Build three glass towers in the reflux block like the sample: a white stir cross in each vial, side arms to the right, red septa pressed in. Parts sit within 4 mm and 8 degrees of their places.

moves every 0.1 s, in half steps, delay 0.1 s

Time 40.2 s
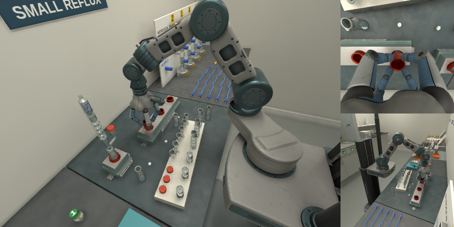C541 R465624381499600500405499467036t500474657i527500657m500529657r473500657e526521370

R502510501500494500500i481501491r519501491
R500510500500488500500i481501492r519501491
R500510500500484500500i481501492r519501491
R500512500500480500500i481501491r519501491
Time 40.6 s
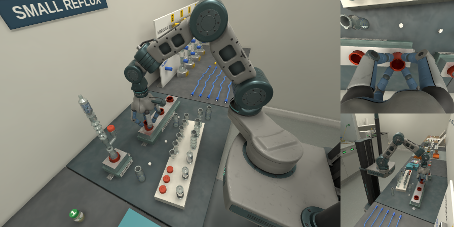C541 R465626381499600500408499462036t500474657i527500657m500529657r473500657e526522370

R500512500500478500500i481501491r519501491
R500510500500476500500i481501491r519501491
R500514500500476500500i481501491r519501491
R500518500500476500500i481501491r519501491
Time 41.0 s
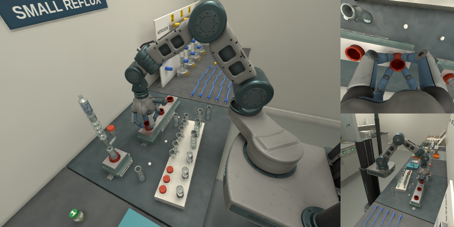C541 R465627381499600500415499447036t500474657i527500657m500529657r473500657e525523370

R500522500500474500500i481502492r519502492
R500522500498474499500i481502492r519502492
R500522500499474497500t500513494m500480491
R500520500501474498500
